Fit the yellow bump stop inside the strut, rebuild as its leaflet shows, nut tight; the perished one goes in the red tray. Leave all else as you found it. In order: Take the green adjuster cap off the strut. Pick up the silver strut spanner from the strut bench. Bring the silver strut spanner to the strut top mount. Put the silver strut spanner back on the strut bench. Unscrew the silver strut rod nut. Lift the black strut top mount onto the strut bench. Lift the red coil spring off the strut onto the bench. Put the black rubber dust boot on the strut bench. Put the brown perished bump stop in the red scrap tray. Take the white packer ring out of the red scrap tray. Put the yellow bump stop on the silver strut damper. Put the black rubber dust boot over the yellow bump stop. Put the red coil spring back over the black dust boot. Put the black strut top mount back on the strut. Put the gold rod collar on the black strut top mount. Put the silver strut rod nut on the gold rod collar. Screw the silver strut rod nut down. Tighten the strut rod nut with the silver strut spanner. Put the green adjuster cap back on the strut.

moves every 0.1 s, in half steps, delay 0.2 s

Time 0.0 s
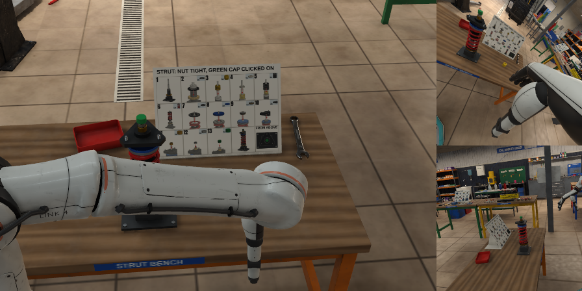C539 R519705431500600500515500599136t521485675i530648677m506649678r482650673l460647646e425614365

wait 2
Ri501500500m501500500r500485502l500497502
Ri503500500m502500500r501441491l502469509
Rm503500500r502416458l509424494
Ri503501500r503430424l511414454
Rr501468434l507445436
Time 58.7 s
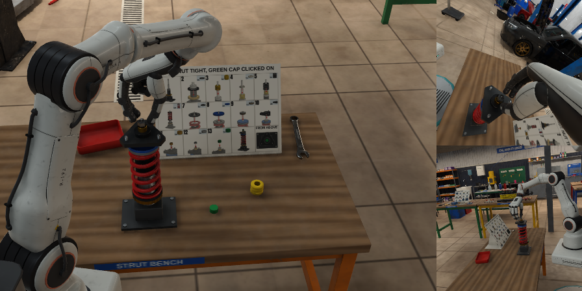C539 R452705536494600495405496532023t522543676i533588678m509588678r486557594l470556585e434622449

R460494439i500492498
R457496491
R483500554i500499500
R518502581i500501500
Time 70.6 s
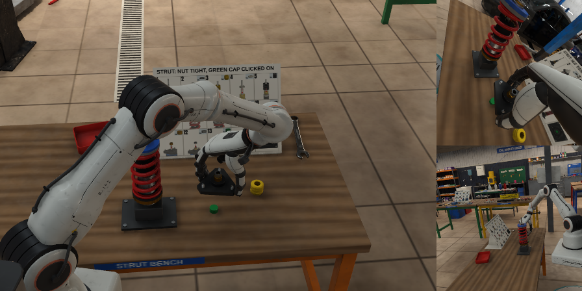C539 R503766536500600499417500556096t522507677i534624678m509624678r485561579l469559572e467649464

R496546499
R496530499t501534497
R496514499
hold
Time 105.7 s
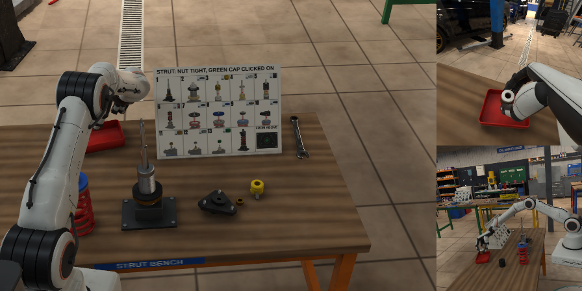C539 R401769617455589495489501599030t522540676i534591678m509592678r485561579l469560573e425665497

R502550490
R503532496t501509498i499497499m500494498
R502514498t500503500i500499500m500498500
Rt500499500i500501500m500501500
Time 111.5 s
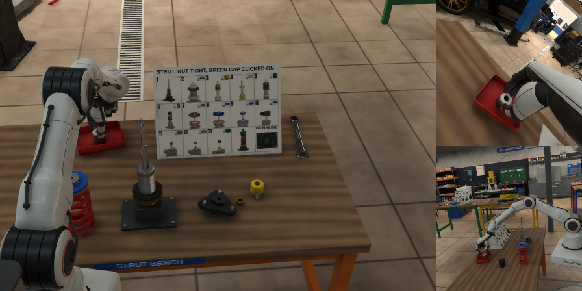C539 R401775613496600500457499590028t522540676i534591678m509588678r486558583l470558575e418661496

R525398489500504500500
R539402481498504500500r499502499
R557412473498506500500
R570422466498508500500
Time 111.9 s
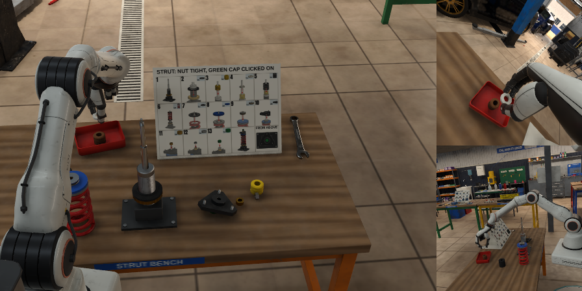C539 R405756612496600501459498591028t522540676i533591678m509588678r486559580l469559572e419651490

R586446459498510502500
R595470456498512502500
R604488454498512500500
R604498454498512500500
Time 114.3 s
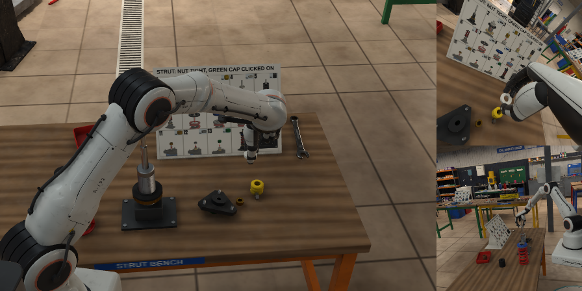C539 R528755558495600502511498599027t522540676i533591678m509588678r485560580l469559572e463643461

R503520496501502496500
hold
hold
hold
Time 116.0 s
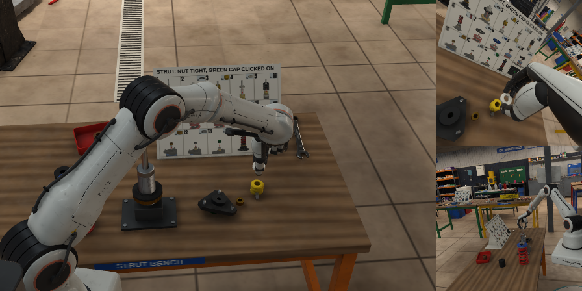C539 R533763556497600502513498599027t522540676i533591678m509588678r485560580l469559572e467648462

R500550500
R498538498
R498528498
R498514498500500500500t501506499i500497499m500497499
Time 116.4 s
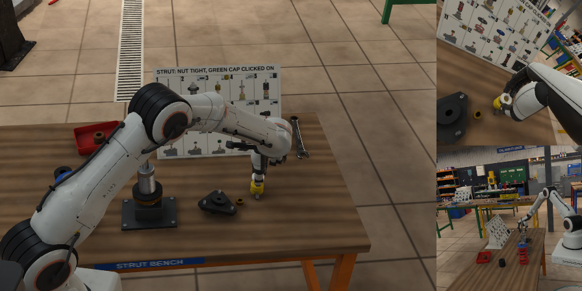C539 R533775556497600502513499599027t522540676i533591678m509588678r485560580l469559572e471654465

Rt500501500i500499500m500499500
R498500500t500499500i500501500m500501500
Rt500499500i500502500m500502500
Rt500498500i500503500m500503500
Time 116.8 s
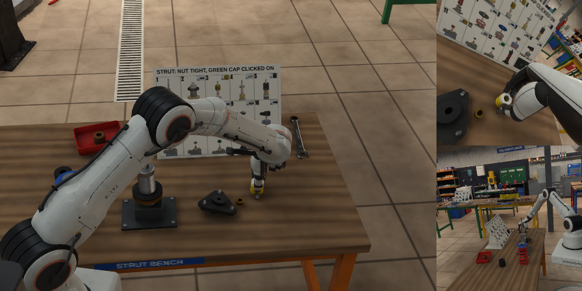C539 R533779556496600502513499599029t522539677i534591678m509588678r485560580l469559572e472656466

Rt500498500i500503500m500503500
Rt500492500i500508500m500511500r500499502l501498504
Rt500490500i500510500m500513500r500497509l500498504
Rt500493500l501497508
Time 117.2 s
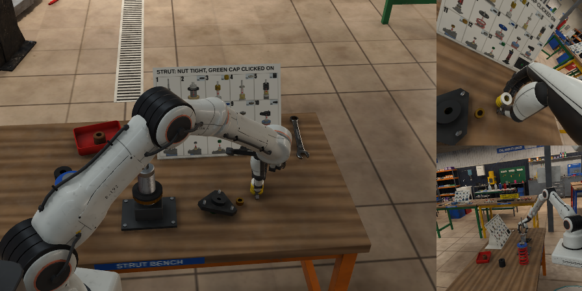C539 R533779556496600502513499599034t522537677i534594678m509591678r485560580l469559572e472656466

Rr500499504l500499505
Rr500500503l501500504
Rr500500503l501500502
Rl501500502
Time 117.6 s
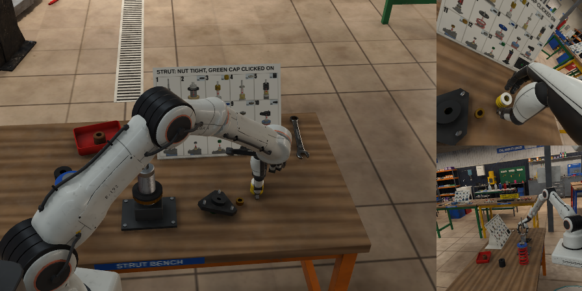C539 R533779556496600502513499599054t522529677i534604678m509604678r486557588l469556580e472656466

Rr500500503l500500502
Rr500500503l500500502
hold
Rl501499501
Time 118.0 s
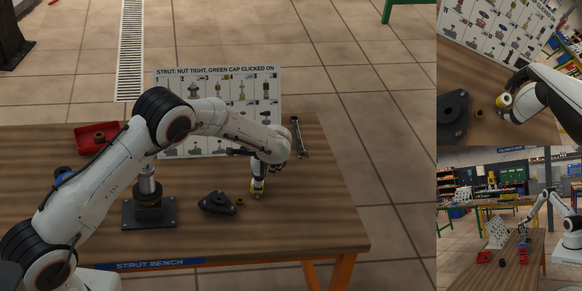C539 R533779556496600502513499599054t522528677i534604678m509604678r486557592l469556583e472656466

R498498498502502502500l501499501
R499498496503506505500
R501498496504514509500
R503498496505520513500
R503500495507522518500
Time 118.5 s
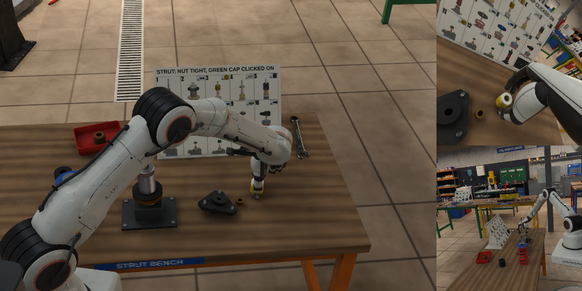C539 R533779556495600503515498599054t522528677i534604678m509604678r486557594l470555584e472656466

R501500494508526520500
R501500496508528520500
R503498496508526520500
R503498495508526520500
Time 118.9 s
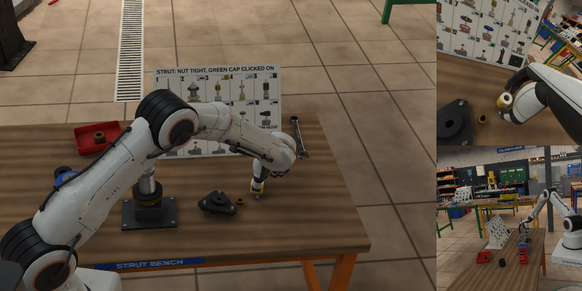C539 R533779556483598509532497595054t522528677i534604678m509604678r486557594l470555584e473657464

R501500494508528520500
R499500494508528520500
R501500494507524518500
R501508494505518513500
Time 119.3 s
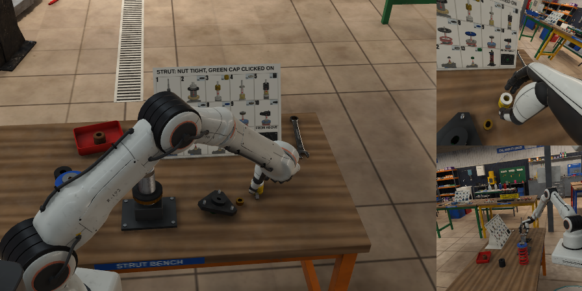C539 R534780555471594520551498586054t522528677i534604678m509604678r486557594l470555584e475657463

R498522498505512507500
R496524497
hold
R498500500500500500500
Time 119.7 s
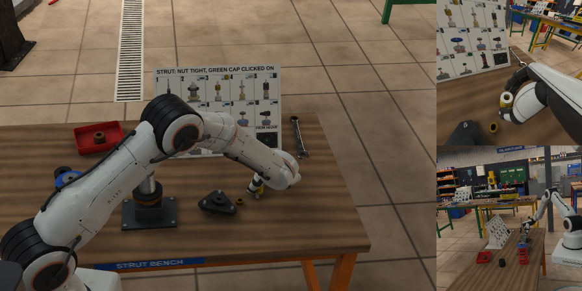C539 R534782555464589529563500578054t522528677i534604678m509604678r486557594l470555584e476658462

hold
hold
R500496498
Rt500503500i500497500m500497500
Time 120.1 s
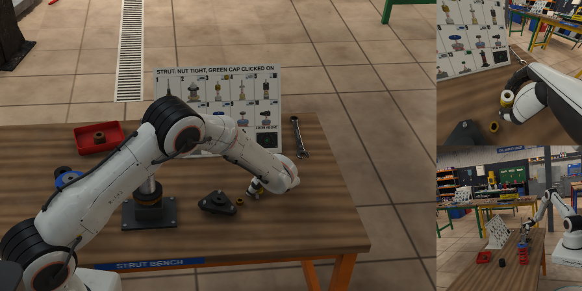C539 R533784555464589529563501577054t522528677i534604678m509604678r486557594l470555584e477659463

Rt500505500i500495500m500494500
Ri500495500
Rt499504500i500495500m500494500
Rt499504500i500495500m500494500
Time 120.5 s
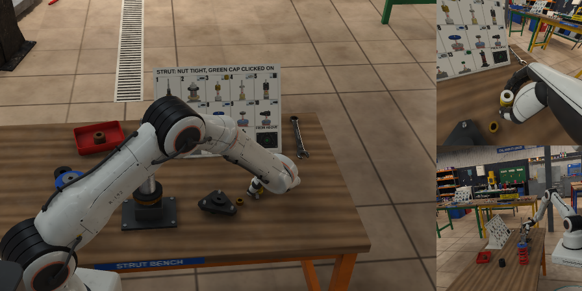C539 R534784555464589529563500577047t522532677i534600678m509600678r486557594l470555584e477659463

Rt500504500i500495500m500494500
Rt500504500i500495500m500494500
Rt500504500i500495500m500494500
Rt500499500i500495500m500499500
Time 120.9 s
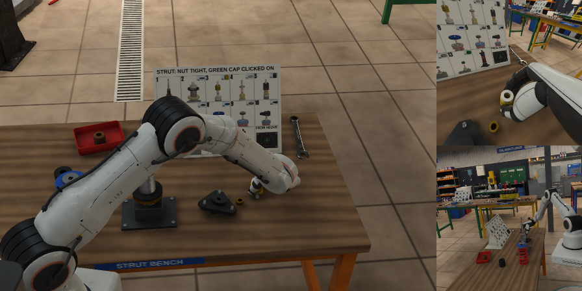C539 R534784555464589529563500577036t521536677i534594678m509593678r486557594l470555584e477659463

Rt500501500i500499500m500498499
Rt500506498i499499499m500496498r500500499l500500499
Rt501512498i499497499m499494498r500500496l501500496
Rt501511498m499495498
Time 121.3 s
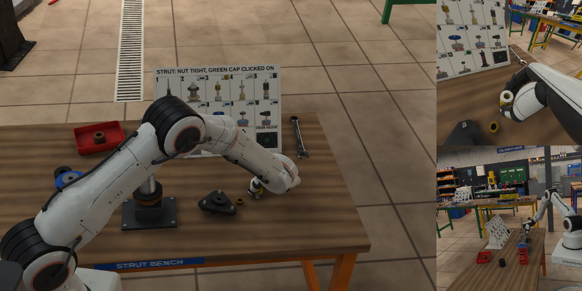C539 R534784555464589529563500577034t521536677i534591678m509591678r486557594l470555584e477659463

Rr500500496l501501496
Rr500500496l501501496
Rr500501496
Rt500510498i500496499m500494498r500501496l500501497
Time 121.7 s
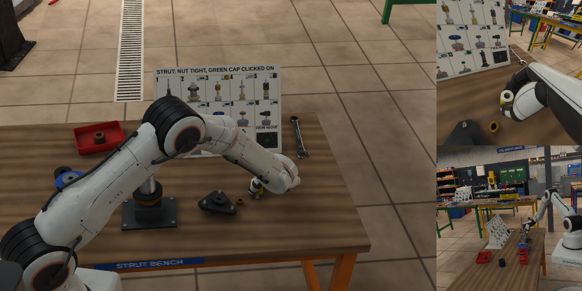C539 R534784555464589529563500577031t522538677i533591678m509591678r486557589l470556580e477659463

R498494500r500501496l500501497
R498478500r500501496l500501497
R498458500t500511498i499496499r500501496l500501497
R498430500i499495499
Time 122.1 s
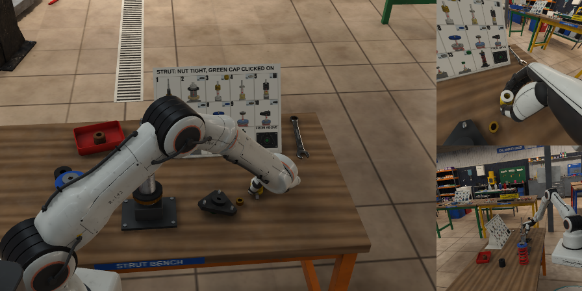C539 R534783555464589529563500577031t521538677i534591678m509590678r486558584l470557576e477659463

R496408499t500512497m500493498r499502498l500501498
R491394496498496500500l500501499
R485388495498494500500t501513497r499502499
R479386492500490500500i499495498r500502499
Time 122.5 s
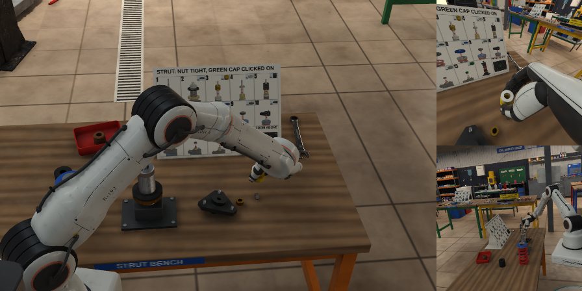C539 R533767555465589529564500577031t521538677i534591678m509591678r486559580l469559573e473651460

R473392490500486502500
R468394489500482502500
R459392489500480502500
R452402486500476502500
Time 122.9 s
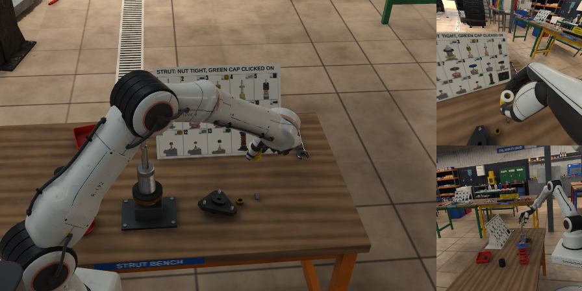C539 R529744554463589526558500582031t521538677i534590678m509591678r486561580l469559572e465640454

R444406482498470502500
R437412481498464502500
R430420481499462504500
R426434481499462504500
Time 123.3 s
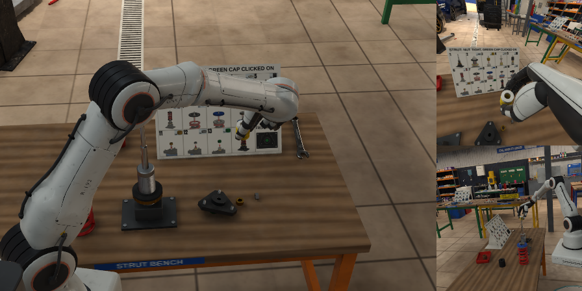C539 R518723550460590519541499591031t521538677i533590678m509591678r486561580l469559572e457632449

R425442478499460504500
R422452480499460504500
R422460480499460504500
R421460479497460504500
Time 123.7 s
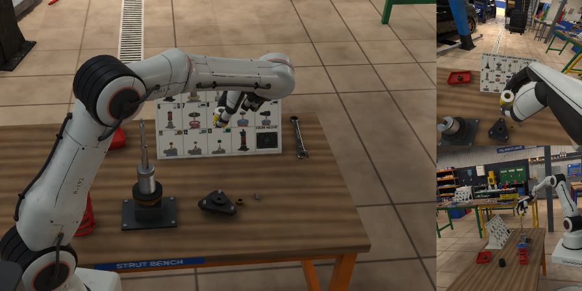C539 R502710546456590507515499599031t521538677i533590678m509591678r486561580l469559572e451628446

R423460478497460504500
R421460477500460502500
R423464476500460502500
R421464479497460504500
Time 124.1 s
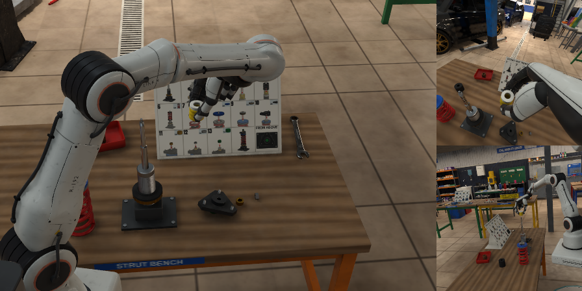C539 R485702541456590494486500599031t521538677i533590677m509590678r486561580l469559572e447626446

R420462483497462504500
R416462481497460504500
R417464479497460504500
R421472479499462504500
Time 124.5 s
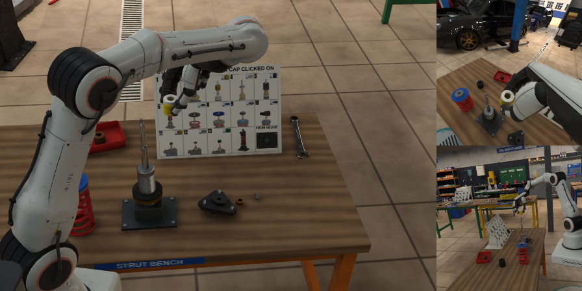C539 R468694536460590482459500591031t521538677i533590677m509591678r486561580l469559572e442623445

R430484481498466502500
R456510485498478502500
R479528492497490504500
R493524496499496504500
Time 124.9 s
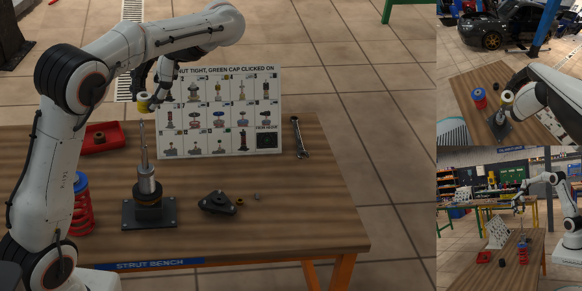C539 R453690531466590472437501578031t521538677i533590677m509591678r486561580l469559572e437622446

R498508500
hold
hold
hold
